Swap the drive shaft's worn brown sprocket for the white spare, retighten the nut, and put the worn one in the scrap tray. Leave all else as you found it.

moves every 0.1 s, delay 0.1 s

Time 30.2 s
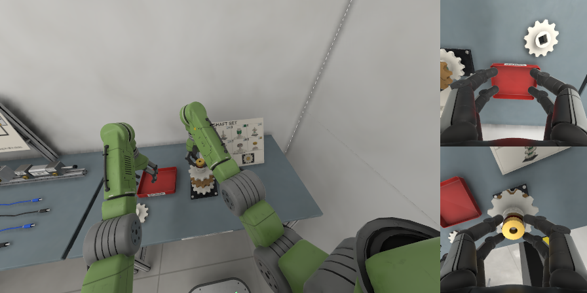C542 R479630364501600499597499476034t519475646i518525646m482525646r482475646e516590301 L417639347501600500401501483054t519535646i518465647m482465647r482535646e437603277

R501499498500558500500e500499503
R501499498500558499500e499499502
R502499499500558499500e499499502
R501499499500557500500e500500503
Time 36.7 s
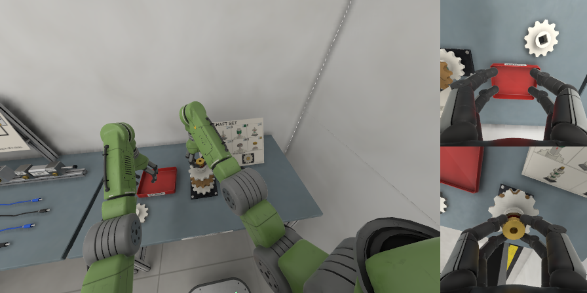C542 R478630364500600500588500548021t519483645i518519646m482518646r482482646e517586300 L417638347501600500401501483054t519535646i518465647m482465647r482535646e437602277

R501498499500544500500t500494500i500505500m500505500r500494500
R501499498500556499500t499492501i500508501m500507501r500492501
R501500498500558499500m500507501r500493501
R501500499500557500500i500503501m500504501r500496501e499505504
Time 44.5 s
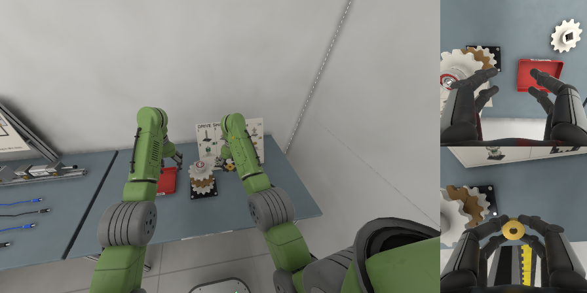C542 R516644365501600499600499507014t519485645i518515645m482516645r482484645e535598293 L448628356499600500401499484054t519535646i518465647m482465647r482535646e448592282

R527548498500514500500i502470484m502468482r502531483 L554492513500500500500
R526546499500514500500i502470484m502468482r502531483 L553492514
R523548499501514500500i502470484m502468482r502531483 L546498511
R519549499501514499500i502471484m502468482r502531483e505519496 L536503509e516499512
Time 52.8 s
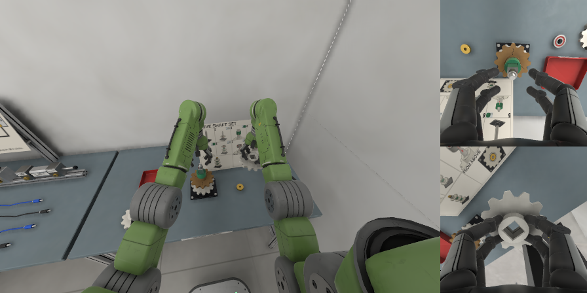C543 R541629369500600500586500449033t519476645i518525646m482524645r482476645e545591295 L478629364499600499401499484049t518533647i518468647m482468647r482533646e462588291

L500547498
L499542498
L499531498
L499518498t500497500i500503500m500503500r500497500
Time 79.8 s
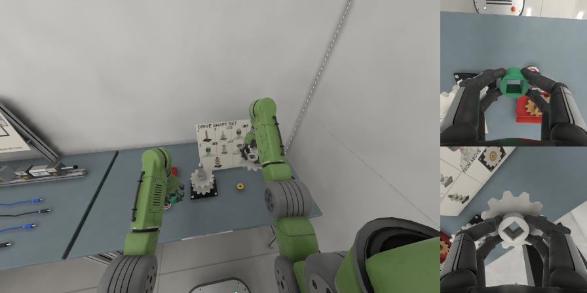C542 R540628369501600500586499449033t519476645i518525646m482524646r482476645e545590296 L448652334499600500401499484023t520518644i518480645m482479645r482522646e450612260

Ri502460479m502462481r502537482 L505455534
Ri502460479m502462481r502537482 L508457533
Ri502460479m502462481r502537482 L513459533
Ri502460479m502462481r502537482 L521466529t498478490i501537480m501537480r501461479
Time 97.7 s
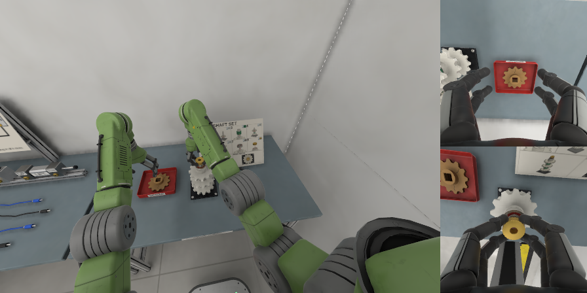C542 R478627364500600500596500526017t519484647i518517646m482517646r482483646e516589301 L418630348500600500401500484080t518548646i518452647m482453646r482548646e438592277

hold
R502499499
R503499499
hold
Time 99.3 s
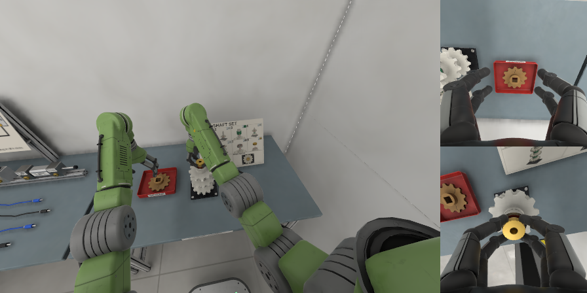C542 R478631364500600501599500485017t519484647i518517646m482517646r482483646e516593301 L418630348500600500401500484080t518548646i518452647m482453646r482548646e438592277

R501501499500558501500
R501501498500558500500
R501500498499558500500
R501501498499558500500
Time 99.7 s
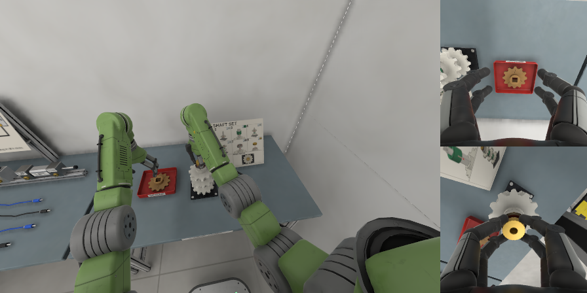C542 R478631364500600501556500417017t519484647i518517646m482517646r482483646e515597302 L418630348500600500401500484080t518548646i518452647m482453646r482548646e438592277

R501501498500558500500
R501500498500558500500
R501500498500558500500
R501501498500558500500
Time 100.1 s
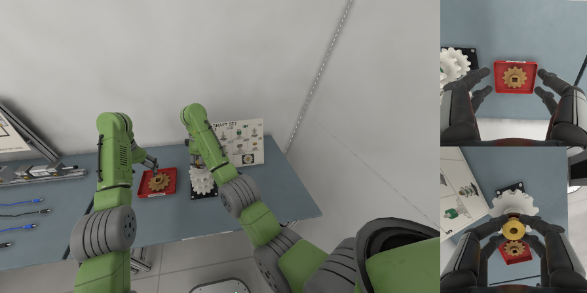C542 R478631364500600500476500403017t519484647i518517646m482517646r482483646e516596302 L418630348500600500401500484080t518548646i518452647m482453646r482548646e438592277

R501500498500558500500i500482492m500483493
R501500498500558501500
R501500499500558501500
R501500499500558500500
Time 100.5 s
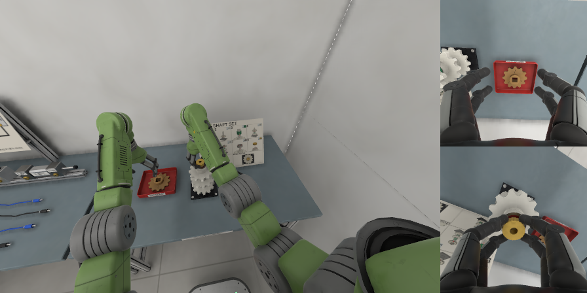C542 R479631364500600500412500452017t519484647i518517646m482517646r482483646e516596302 L418630348500600499401500484080t518548646i518452647m482453646r482548646e438592277

R501500499500558500500t499514494r500516494
R501500499500558500500
R501500499500558501500
R501500499500558501500i500481493m500482493
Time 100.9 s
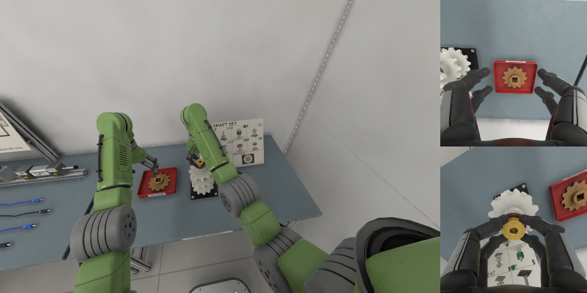C542 R479631364500600500406501533017t519484647i518517646m482517646r482483646e515596302 L418630348500600500401500484080t518548646i518452647m482453646r482548646e438592278

R501500499500558500500
R501500499500558500500t500515494i500480492m500481492r500517493
R501500499500558500500
R501501499501555500500t500511495i500485494m500486494r500513495
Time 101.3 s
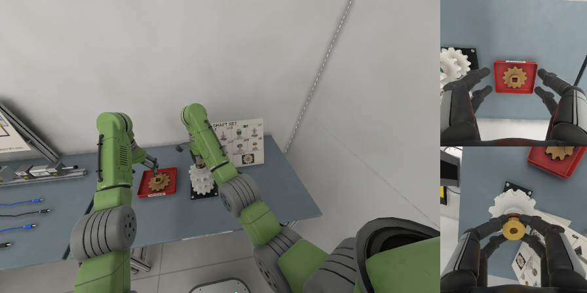C542 R478631364500600500461500592017t519484647i518517646m482517646r482483646e516596302 L418630348500600500401500484080t518548646i518452647m482453646r482548646e438592278

R501501499501536500500t499504499i500495499m500495499r500504499
R501501499500517500500t499499500i500501500m500501500r500499500
R501501499500506500500t500499500i500501500m500501500r500499500
R501501499500500500500t500498500i500502500m500501500r500498500
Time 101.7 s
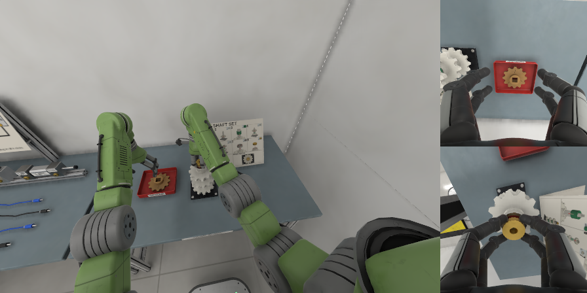C542 R478631364500600500505500600020t519482647i518518646m482518646r482482646e515597302 L418630348500600500401500484080t518548646i518452647m482453646r482548646e438592278

R501500499500479500500t500498500i500502500m500502500r500498500
R501500499500456500500t500494500i500506500m500506500r500494500
R501499498500444500500t499490500i500509500m500510500r500491500
R501499498500442500500t499493499i500506500m500507500r500492500
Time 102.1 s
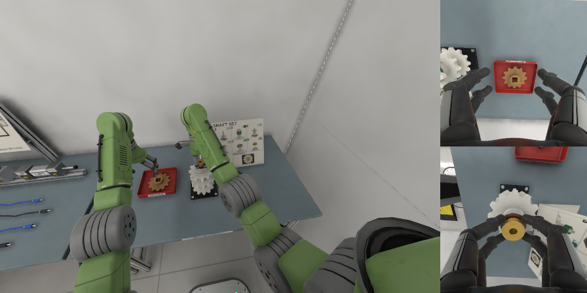C543 R478632364500600500466500594029t519477647i518523646m482523646r482477646e516595302 L418630348500600499401500484080t518548646i518452647m482453646r482548646e438591277

R502498498500442500500t500497500m500503500r500497500
R502499499500443500500
R501499499500443500500t500501500
R501499499500442500500
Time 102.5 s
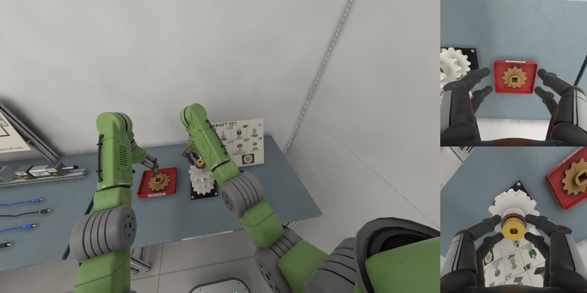C542 R479632364500600500408500538039t519472647i518527647m482528646r482472646e517592300 L418630348500600499401500484080t518548646i518452647m482453646r482548646e438592277

R501499499500442500500
R501499499500443500500e501495502
R501499499500443500500e500501503
R502499498500442500500
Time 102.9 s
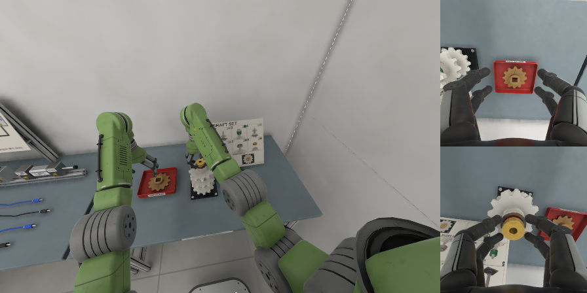C542 R478631364500600500410500457038t518473646i518527647m482528646r482472646e517588300 L418629348500600499401500484080t518548646i518452647m482453646r482548646e438591277

R502499499500442500500e500498500
R501499499500442500500e499500501
R501499499500442500500e499501502
R501498498500442500500e499500501
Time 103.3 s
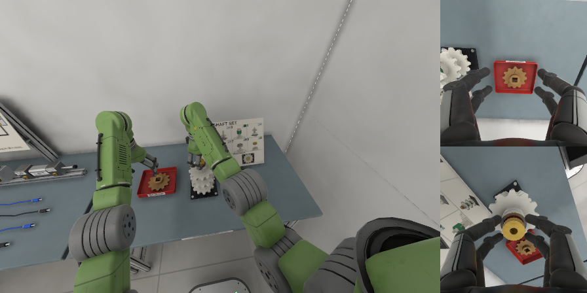C542 R478630364500600500471500404038t518473646i518527647m482528646r482472646e517587300 L418628348500600499401500484080t518548646i518452647m482453646r482548646e438591277

R501499498500442500500e499500501
R501499499500442500500e499501501
R501499499500442500500e499500501
R501499499500442500500e500499501
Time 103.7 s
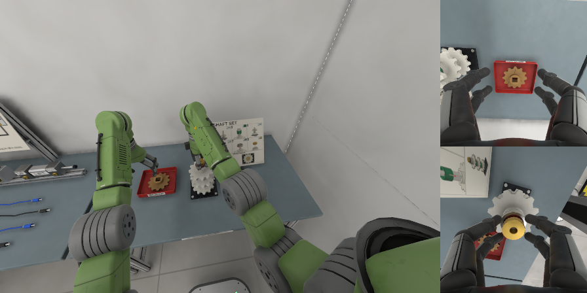C542 R478630364500600500551500414038t518473646i518527647m482528646r482472646e517587300 L418628348500600499401500484080t518548646i518452647m482453646r482548646e438591277

R501499499500443500500e500500501
R502499499500443500500e500501501
R502499499500443501500e500501501
R501499499500446501500t500502500i500497500m500498500r500502500e500500501
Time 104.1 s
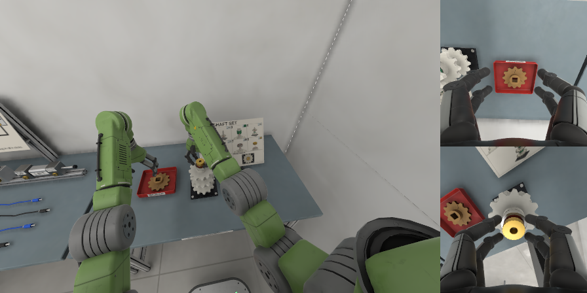C542 R479630364500600500598500479038t518473646i518527647m482528646r482472646e517587300 L418629348500600499401500484080t518548646i518452647m482453646r482548646e438591277

R501500498500467500500t500508500i500492500m500492500r500508500
Rt500511500i500488500m500488500r500511500
R501499499500502500500t500503499i500496499m500496499r500504499
R501499499500505500500t500511496i500483494m500484494r500517494
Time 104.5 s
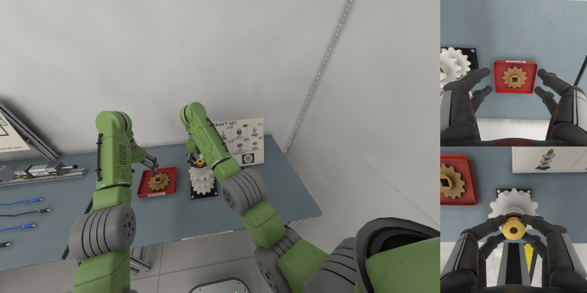C542 R478630364500600500598500518024t518481647i518520647m482520647r482480646e517586299 L418629348500600499401500484080t518548646i518452647m482453646r482548646e438591277

R501499499500505500500t500519491i500471486m500473487r500526487
R501498499500504500500t500520491i500472486m500473487r500527487
Rt500518492i500473487r500525488
R501498499m500475488
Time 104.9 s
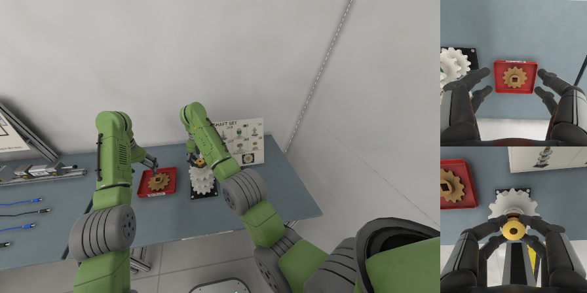C543 R478630364500600499599500512018t519483645i518517645m482517645r482484645e517587300 L418629348500600499401500484080t518548646i518452647m482453646r482548646e438591277

hold
Rt499520490i500470484m500471485r500528485
Rt499517492i500474487m500475488r500525488
hold
R501498499501513500500
R501498499501535500500
R501498499500551501500t499519492i500472486m500473487r500526488
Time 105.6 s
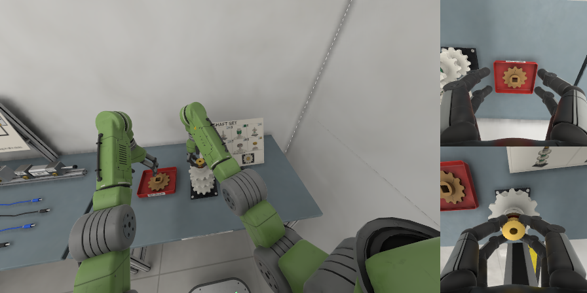C542 R478630364500600500600500506017t519483645i518517645m482517645r482484645e517587300 L418629348500600499401500484080t518548646i518452647m482453646r482548646e438591277

R501498499500557501500t499521490i500468483m500470484r500530485e499506504
R501498499500558500500t499524488i500465480m500466481r500533482
R501498499500558500500t499525487i500463478m500465480r500535480e499501503
R501498499500558500500e499499502
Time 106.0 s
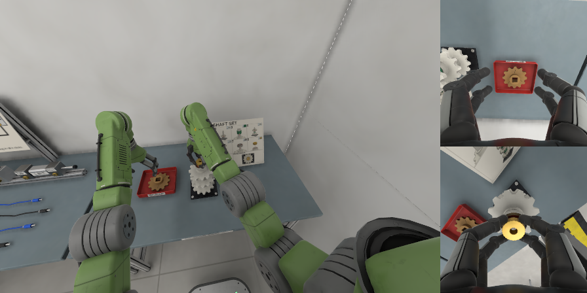C542 R478631364500600500576500435017t519484645i518516645m482516645r482484645e517591300 L418629348500600499401500484080t518548646i518452647m482453646r482548646e438591277

R501498498500558500500m500465479e500497502
R501498498500558500500e499499502
R501498499500558500500e499498502
R501498499500558500500e499499503
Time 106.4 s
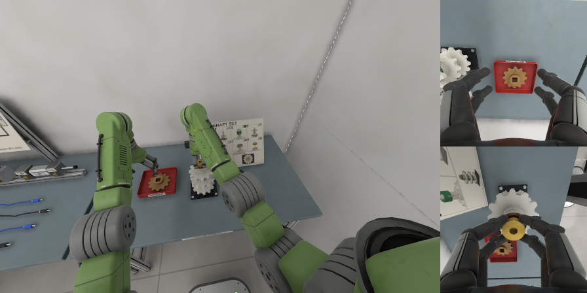C543 R478631364500600500503500400016t519484645i518516645m482516645r482484645e517591300 L418629348500600499401500484080t518548646i518452647m482453646r482548646e438591277

R501498498500558500500e499499503
R501498499500558500500e499499503
R501498499500558500500e499498503
R501498498500558500500e500498502
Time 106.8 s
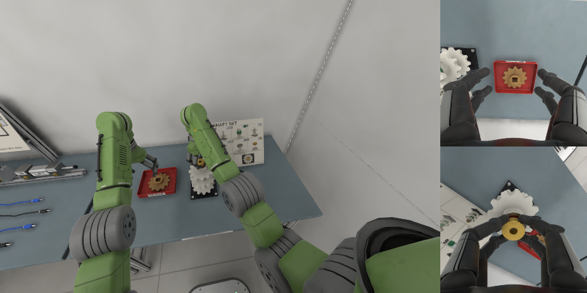C543 R478631364500600500428500431015t519485645i518516645m482516645r482484645e517591300 L418629348500600499401500484080t518548646i518452647m482453646r482548646e438591277

R501498498500558500500e500499502
R501498498500558500500e500498503
R501498498500558500500e499499503
R501498498500559500500e499499503
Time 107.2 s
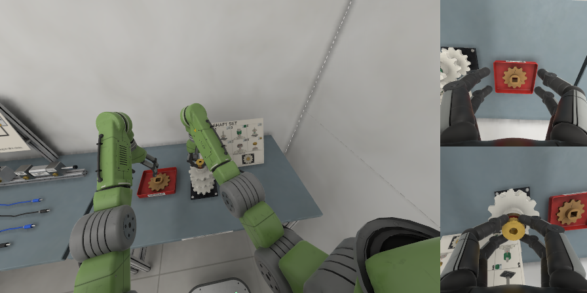C543 R478631364500600500400500506015t519485645i518516645m482516645r482484645e517591300 L418629348500600499401500484080t518548646i518452647m482453646r482548646e438591277

R501498498500559500500e500499503
R501498498500558500500e500499503
R501498498500557500500e500498502
R501498498500558500500
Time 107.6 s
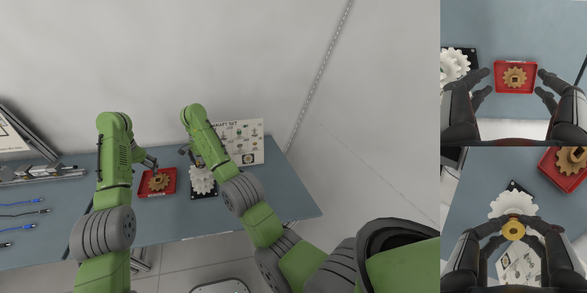C543 R478631364500600500438500578015t519485645i518516645m482516645r482484645e516591300 L418629348500600499401500484080t518548646i518452647m482453646r482548646e438591277

R501498498500558500500e499506504
R501498498501546500500t499512495i500480492m500481492r500519492
R501498498501526500500t500499500i500499500m500499500r500501500
R501498498500511500500i500501500m500501500r500499500
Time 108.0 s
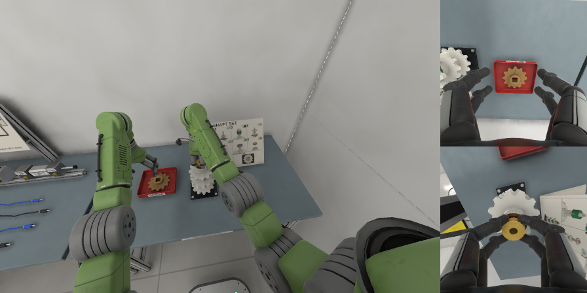C543 R479631364500600500510500599015t520485645i518516645m482516645r482484645e516593301 L418629348500600499401500484080t518548646i518452647m482453646r482548646e438591277

R501498498500505500500t500499500i500501500m500501500
R501499499500490500500t500499499i500501499m500501499r500499499
R501499499500467500500t500498499i500501499m500501499r500498499
R501499499500449500500t499492501i500507500m500506500r500494500
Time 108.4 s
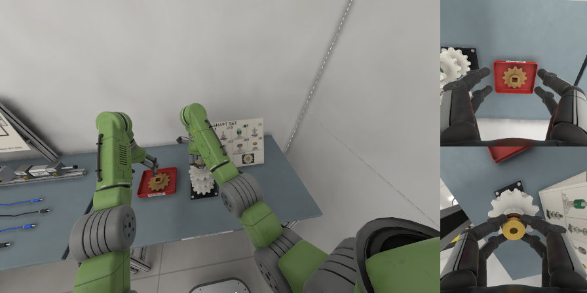C542 R478631364500600500516500599021t520482645i518519646m482519645r482481645e516594301 L418629348500600499401500484080t518548646i518452647m482453646r482548646e438591277

R501499498500443500500t499490502i500508501m500508501r500492501
R502499499500442500500t499493502i500506501
R502499499500442500500t499498501m500503501r500497501
R501499499500442500500
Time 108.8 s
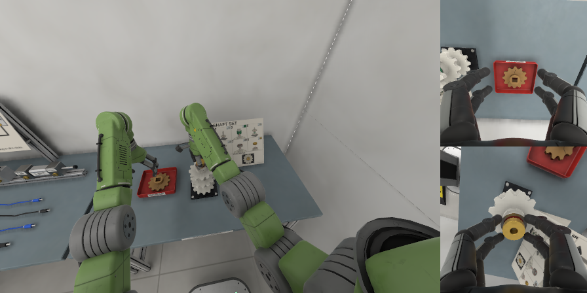C542 R478631364500600500451500587036t519474646i518526646m482525646r482475646e517590300 L418629348500600499401500484080t518548646i518452647m482453646r482548646e438591277

R501499499500442500500e500495501
R501499499500443500500e499499502
R502500499500442500500e499501503
R501499499500442500500e499500502
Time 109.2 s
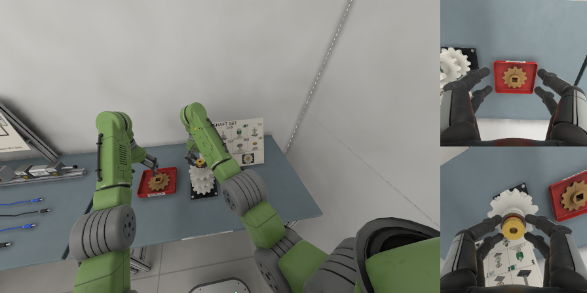C542 R478630364500600500401500512038t518473647i518527646m482527646r482473646e517587299 L418629348500600499401500484080t518548646i518452647m482453646r482548646e438591277

R501499498500442500500e499499502
R501499498500443500500e499500502
R501500498500442500500e499500502
R501500499500442500500e499500502
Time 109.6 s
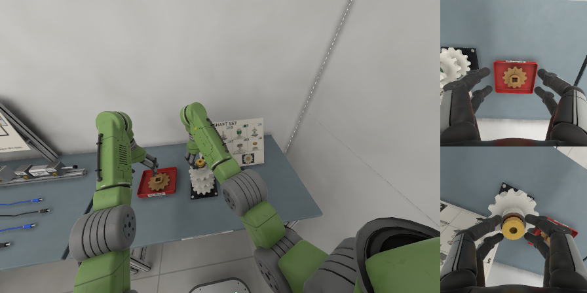C542 R478631364500600500424500435038t518473647i518527646m482527646r482473646e517587299 L418629348500600500401500484080t518548646i518452647m482453646r482548646e438591277

R501499499500442500500e499500502
R502499499500442500500
R502499499501442500500e499501501 Le500499502
R501499499501443500500e499502501
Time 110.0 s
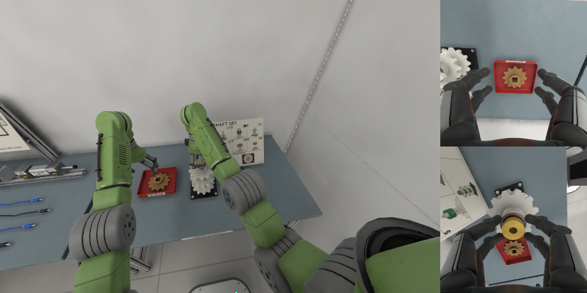C542 R478630364500600499497499400038t518473647i518527646m482527646r482473646e517587300 L418629348500600499401500484080t518548646i518452647m482453646r482548646e438591277

R501499498500442500500e499501501
R501498499500442500500e499499501
R501500499500442500500e500500501
R501500499500442500500e500499501
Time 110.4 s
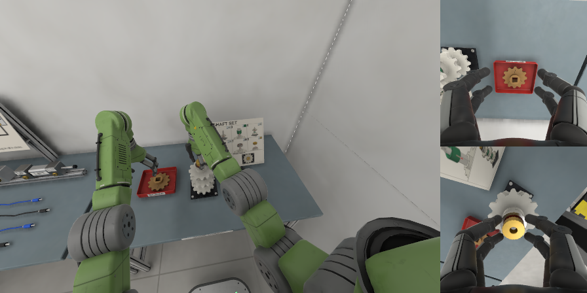C542 R478630364500600500572500430038t518473647i518527646m482527646r482473646e517587300 L418628348500600500401500484080t518548646i518452647m482453646r482548646e438590277

R501499499500442500500e500500501
R502499498500456500500t500506500i500495500m500495500r500505500e500502501
Rt500511500i500489500m500489500r500511500
R501499499500497500500t500508500i500492500m500492500r500508500
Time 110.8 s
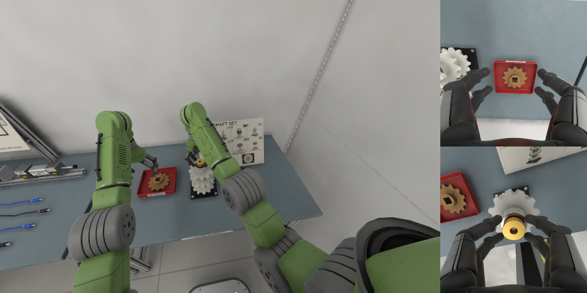C542 R478630364500600500600500500035t518475647i518526646m482526646r482474646e517587299 L418628348500600499401500484080t518548646i518452647m482453646r482548646e438590277

R501499499500503500500t500508498i500489497m500489497r500511497
R501499499500504500500t500516493i500478490m500479491r500521491
R501499499500505501500t500517491i500475488m500476488r500523489
R501499499500504501500i500477490m500479491r500520491
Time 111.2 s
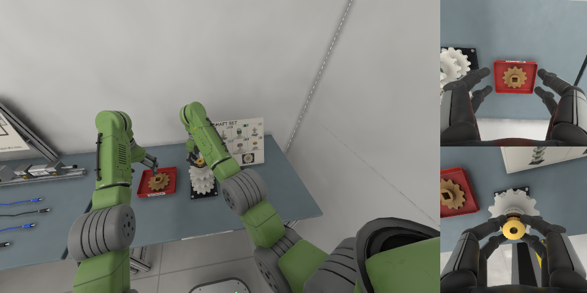C542 R478630364501600500600499500020t518482646i518518646m482518646r482483645e517587300 L418628348500600499401500484080t518548646i518452647m482453646r482548646e438590277

Rt500516493i500476489m500478490r500520491
Rt499517492i500475488m500476489r500523489
R501498499i500474488
hold
Rr500524489
R501498499501504500500
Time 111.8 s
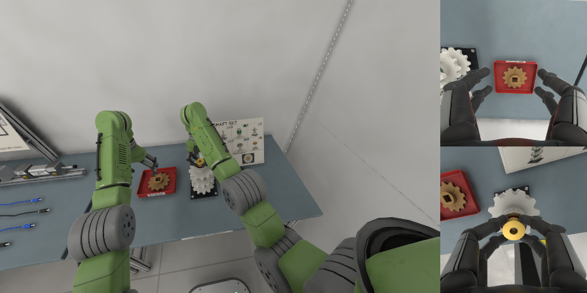C542 R478630364500600500600500497018t519484645i518517645m482517645r482484645e517587300 L418628348500600499401500484080t518548646i518452647m482453646r482548646e438590277

R501498499501523500500
R501498499500544500500t499518491i500472486m500474487r500526487
R501498499500555500500t499521489i500469483m500470484r500529484
R501498499500557500500t499524488i500465480m500467481r500533481e499502503
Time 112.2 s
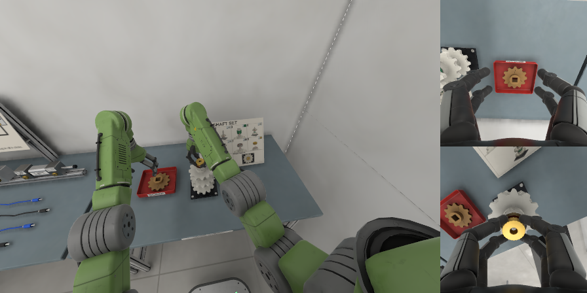C542 R478630364500600500594500466018t519484645i518517645m482517645r482484645e517589300 L418628348500600499401500484080t518548646i518452647m482453646r482548646e438590277

R501498499500557500500t499525487i500464479m500465480r500534480e500498501
R502498498500558500500e500498502
R502498498501557500500e500500501
R501498499501557500500e500499501
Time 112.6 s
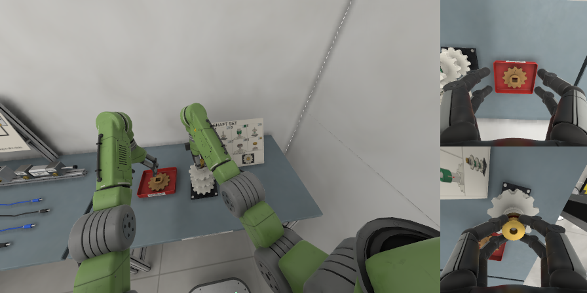C543 R479631364500600500530500405016t519484645i518516645m482516645r482484644e517591300 L418629348500600499401500484080t518548646i518452647m482453646r482548646e438591277

R501498499500557500500e499498502
R501498499500558500500e499499504
R501498499500558500500e499499502
R501498498500558500500e500499501
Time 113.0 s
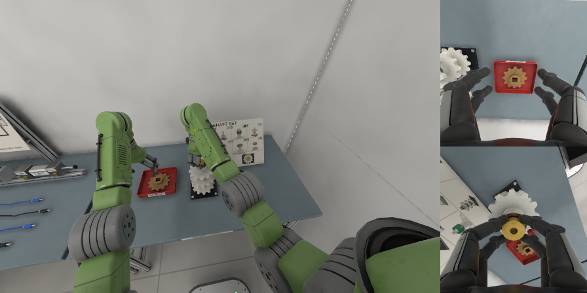C542 R478631364500600500460500408016t519484645i518517645m482516645r482484644e517591300 L418629348500600499401500484080t518548646i518452647m482453646r482548646e438591277

R501498498500558500500e500499502
R501498498500557500500e500499502
R501498498500557500500e500499502
R501498498500557500500e500499502
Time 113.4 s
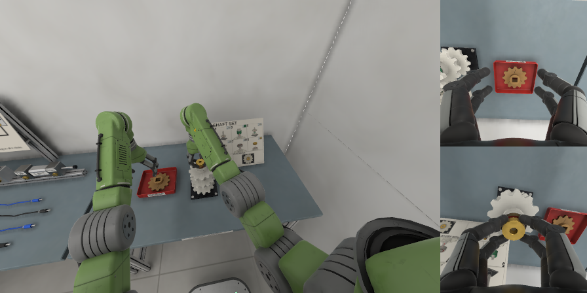C543 R478631364500600500403500477016t519484645i518516645m482516645r482484644e517591300 L418629348500600499401500484080t518548646i518452647m482453646r482548646e438591277

R501498498500558500500e499499502
R501498498500558500500e500499502
R501498498500557500500e499500502
R501498498500557500500e499499502
